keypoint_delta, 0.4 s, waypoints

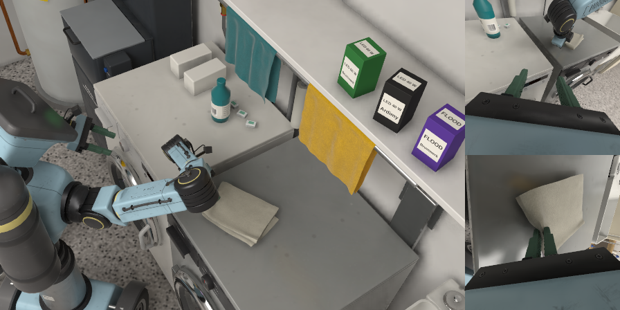R -11 1391 976, 59 72 -36, 62 -69 -36, 8. L -351 1275 1096, 89 45 -2, -6 7 -100, 58. Camera 1422, 3 77 64, 100 -3 0

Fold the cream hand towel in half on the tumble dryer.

R483512510504495497498501500 L500500500499500500500500500
